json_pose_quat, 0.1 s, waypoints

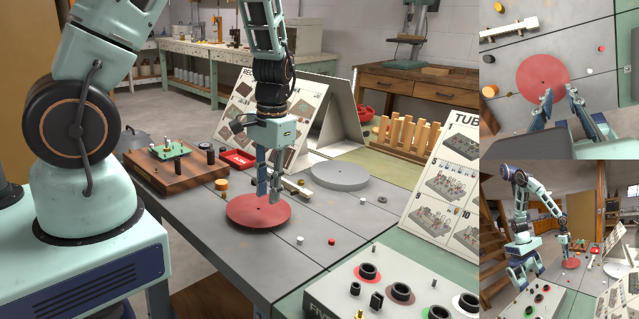R 423 52 96, 0 0 -100, 3 -100 0, 31. Base. Camera -65 -474 487, 56 73 -40, 79 -61 0
{"arm": {"position": [0.423, 0.052, 0.096], "rotation": [0.001, -1.000, -0.014, 0.001], "gripper": 0.031}, "base": [0.000, 0.000, 0.000]}

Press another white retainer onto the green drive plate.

{"arm": {"position": [0.431, -0.032, 0.067], "rotation": [0.002, -1.000, -0.003, 0.001]}, "base": [0.000, -0.001, -0.001]}
